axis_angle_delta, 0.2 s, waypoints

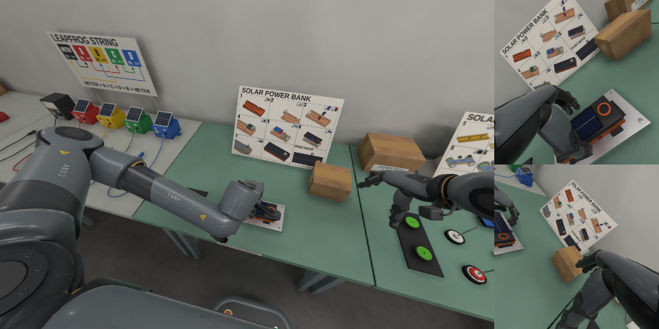R 437 -270 183, 0 0 -100, 94 34 0, 96, tips 17 -13 122, 29 106 123, 6 107 125, -18 107 121. L 433 58 57, 0 1 -100, -100 5 0, 66, tips 17 -5 124, 27 -87 125, 6 -88 124, -13 -41 66. Base. Camera 128 17 592, 66 14 -74, 21 -98 0

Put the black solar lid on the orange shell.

right position: 0.0 0.0 0.0; thumb: 0.0 0.0 0.0
left position: -0.1 0.1 0.1; gripper: 6.6; thumb: 0.0 0.0 0.0; index: 0.0 0.0 0.0; middle: 0.0 0.1 0.0; ring: 0.0 0.0 0.0
base: 0.0 0.0 0.0
